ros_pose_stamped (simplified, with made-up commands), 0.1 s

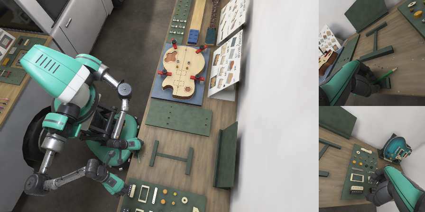R 453 -416 207, 0 1 -100, 91 -42 0, 28, tips 15 25 124, 21 68 125, 4 69 125, -12 69 122, -27 71 109. L 438 -192 2, 0 0 -100, -90 -43 0, 6, tips 20 -26 126, 21 -56 125, 5 -40 64, -12 -73 121, -28 -89 109. Base. Camera 744 -434 1303, -16 40 -90, 97 22 -8
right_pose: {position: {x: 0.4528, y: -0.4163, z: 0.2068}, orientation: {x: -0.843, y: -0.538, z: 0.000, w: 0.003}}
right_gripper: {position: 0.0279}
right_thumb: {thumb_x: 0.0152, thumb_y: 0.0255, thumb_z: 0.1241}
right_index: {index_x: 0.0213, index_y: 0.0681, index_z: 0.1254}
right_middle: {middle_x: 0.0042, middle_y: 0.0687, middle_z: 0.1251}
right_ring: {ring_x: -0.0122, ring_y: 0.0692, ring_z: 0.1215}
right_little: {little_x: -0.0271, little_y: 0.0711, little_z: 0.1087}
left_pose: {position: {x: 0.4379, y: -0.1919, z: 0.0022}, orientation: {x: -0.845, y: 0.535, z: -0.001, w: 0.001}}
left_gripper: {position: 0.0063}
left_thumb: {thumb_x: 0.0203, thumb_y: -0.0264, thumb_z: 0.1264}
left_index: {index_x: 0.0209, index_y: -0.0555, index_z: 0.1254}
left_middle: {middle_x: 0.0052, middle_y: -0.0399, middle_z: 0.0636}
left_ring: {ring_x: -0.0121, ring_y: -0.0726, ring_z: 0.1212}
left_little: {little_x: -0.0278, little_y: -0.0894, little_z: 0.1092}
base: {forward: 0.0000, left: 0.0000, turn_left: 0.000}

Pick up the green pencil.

right_pose: {position: {x: 0.4530, y: -0.4164, z: 0.2066}, orientation: {x: -0.843, y: -0.538, z: 0.000, w: 0.003}}
right_gripper: {position: 0.0281}
right_thumb: {thumb_x: 0.0152, thumb_y: 0.0254, thumb_z: 0.1249}
right_index: {index_x: 0.0205, index_y: 0.0682, index_z: 0.1254}
right_middle: {middle_x: 0.0044, middle_y: 0.0688, middle_z: 0.1249}
right_ring: {ring_x: -0.0122, ring_y: 0.0698, ring_z: 0.1216}
right_little: {little_x: -0.0276, little_y: 0.0716, little_z: 0.1087}
left_pose: {position: {x: 0.4385, y: -0.1915, z: 0.0019}, orientation: {x: -0.845, y: 0.535, z: -0.001, w: 0.001}}
left_gripper: {position: 0.0188}
left_thumb: {thumb_x: 0.0283, thumb_y: -0.0154, thumb_z: 0.1254}
left_index: {index_x: 0.0209, index_y: -0.0595, index_z: 0.1254}
left_middle: {middle_x: 0.0052, middle_y: -0.0400, middle_z: 0.0634}
left_ring: {ring_x: -0.0121, ring_y: -0.0717, ring_z: 0.1204}
left_little: {little_x: -0.0279, little_y: -0.0906, little_z: 0.1091}
base: {forward: 0.0000, left: 0.0001, turn_left: 0.000}
